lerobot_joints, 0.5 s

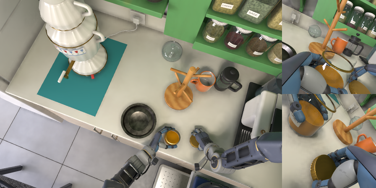R joints -36 50 29 133 -141 47 151, 429 231 995, 0 0 -100, 78 62 0, 59, tips 13 9 105, 18 81 107, 3 79 105, -10 77 102. L joints 110 71 25 124 54 52 -95, 401 342 1026, 43 -87 -26, -90 -44 0, 60, tips 14 -4 105, 17 -76 105, 3 -76 105, -11 -78 102. Torso joints 730. Camera 242 433 2065, 28 11 -95, 36 -93 0
{"right_j1.pos": -36.0, "right_j2.pos": 49.6, "right_j3.pos": 29.2, "right_j4.pos": 133.4, "right_j5.pos": -140.6, "right_j6.pos": 46.9, "right_j7.pos": 150.8, "right_grip.pos": 73, "right_thumb_x.pos": 13.2, "right_thumb_y.pos": 8.8, "right_thumb_z.pos": 104.7, "right_index_x.pos": 17.5, "right_index_y.pos": 81.4, "right_index_z.pos": 106.5, "right_middle_x.pos": 2.9, "right_middle_y.pos": 79.1, "right_middle_z.pos": 105.2, "right_ring_x.pos": -10.4, "right_ring_y.pos": 76.8, "right_ring_z.pos": 102.2, "left_j1.pos": 110.2, "left_j2.pos": 70.6, "left_j3.pos": 24.7, "left_j4.pos": 124.2, "left_j5.pos": 53.6, "left_j6.pos": 51.7, "left_j7.pos": -95.4, "left_grip.pos": 74, "left_thumb_x.pos": 13.5, "left_thumb_y.pos": -3.7, "left_thumb_z.pos": 104.6, "left_index_x.pos": 17.2, "left_index_y.pos": -75.7, "left_index_z.pos": 105.0, "left_middle_x.pos": 3.0, "left_middle_y.pos": -76.4, "left_middle_z.pos": 105.1, "left_ring_x.pos": -11.0, "left_ring_y.pos": -78.5, "left_ring_z.pos": 101.8, "t1.pos": 730.2}

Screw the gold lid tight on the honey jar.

{"right_j1.pos": -35.7, "right_j2.pos": 48.1, "right_j3.pos": 29.6, "right_j4.pos": 133.8, "right_j5.pos": -139.8, "right_j6.pos": 45.8, "right_j7.pos": 150.1, "right_grip.pos": 54, "right_thumb_x.pos": 13.2, "right_thumb_y.pos": 26.6, "right_thumb_z.pos": 102.7, "right_index_x.pos": 17.4, "right_index_y.pos": 73.3, "right_index_z.pos": 107.5, "right_middle_x.pos": 4.1, "right_middle_y.pos": 65.2, "right_middle_z.pos": 104.3, "right_ring_x.pos": -10.4, "right_ring_y.pos": 74.8, "right_ring_z.pos": 102.2, "left_j1.pos": 110.1, "left_j2.pos": 70.5, "left_j3.pos": 24.7, "left_j4.pos": 124.2, "left_j5.pos": 53.7, "left_j6.pos": 51.7, "left_j7.pos": -95.3, "left_grip.pos": 55, "left_thumb_x.pos": 15.4, "left_thumb_y.pos": -44.5, "left_thumb_z.pos": 95.5, "left_index_x.pos": 16.8, "left_index_y.pos": -52.8, "left_index_z.pos": 103.3, "left_middle_x.pos": 3.2, "left_middle_y.pos": -64.4, "left_middle_z.pos": 103.6, "left_ring_x.pos": -9.8, "left_ring_y.pos": -70.5, "left_ring_z.pos": 101.8, "t1.pos": 730.2}
